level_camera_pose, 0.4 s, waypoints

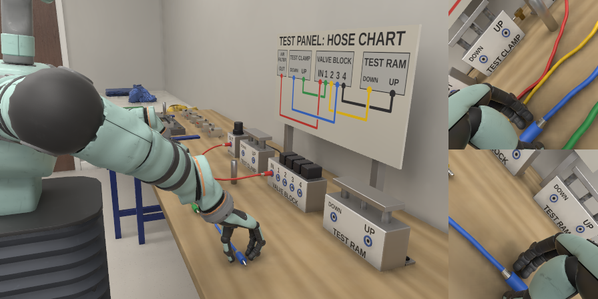R 32 398 637, 0 100 0, 94 0 33, 26, tips 12 20 105, 21 59 105, 5 59 105. L -147 398 1149, 0 100 0, -94 0 -33, 26, tips 13 -20 104, 20 -58 105, 5 -58 105. Base. Camera 411, 0 27 96, 100 0 0
R508600409500600500594500533026t500500500i500500500m500500500 L463600537500600500406500467026t500500500i500500500m500500500 B500500500

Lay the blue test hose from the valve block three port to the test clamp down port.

R508600409500600500594500533015t501507500i500495500m500495500 L463600537500600500406500467017t500495500i500505500m500504500
